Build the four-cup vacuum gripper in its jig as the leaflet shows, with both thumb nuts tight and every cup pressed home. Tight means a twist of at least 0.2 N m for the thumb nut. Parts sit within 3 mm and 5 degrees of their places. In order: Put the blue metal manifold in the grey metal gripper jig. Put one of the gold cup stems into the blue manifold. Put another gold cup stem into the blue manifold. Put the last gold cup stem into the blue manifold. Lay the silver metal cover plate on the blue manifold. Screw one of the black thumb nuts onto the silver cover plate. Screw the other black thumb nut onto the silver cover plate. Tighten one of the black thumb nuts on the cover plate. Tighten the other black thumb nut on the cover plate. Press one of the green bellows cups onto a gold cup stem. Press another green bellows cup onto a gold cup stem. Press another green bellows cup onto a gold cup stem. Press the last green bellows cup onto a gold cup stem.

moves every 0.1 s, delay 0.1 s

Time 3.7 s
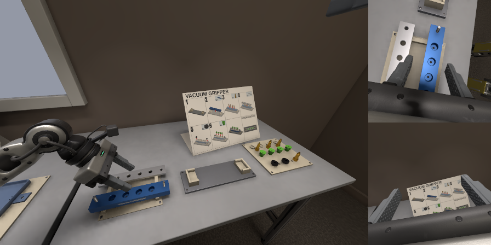C530 R567485311481507598598495519110e630529246 L460585312553584512523499403060e384563257

L497504501
hold
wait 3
L501499500
hold
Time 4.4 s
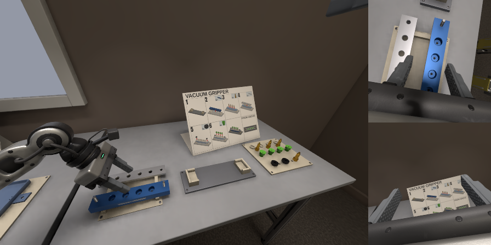C530 R567485311481507598598495519110e630529246 L458587313552585512523500403060e383563256

hold
hold
L502510497
L504521495
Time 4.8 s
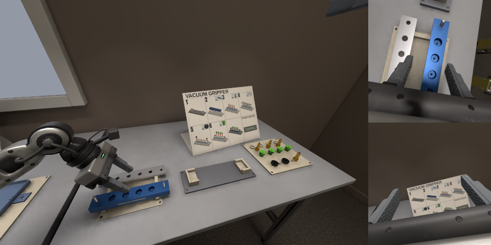C530 R567485311481507598598495519110e630529246 L459587313552585512523500403060e383563256

L505529493
L506530493501500500500
L504527494
L502520497
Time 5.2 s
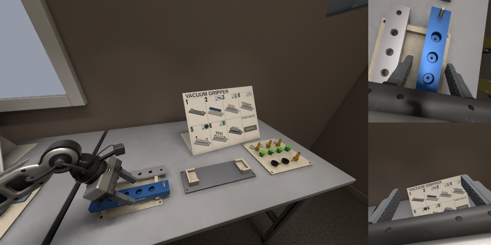C530 R567485311481507598598495519110e630529246 L461599310552585512523500403060e383567253

L500511499
L500504500
hold
L500500500500500500460
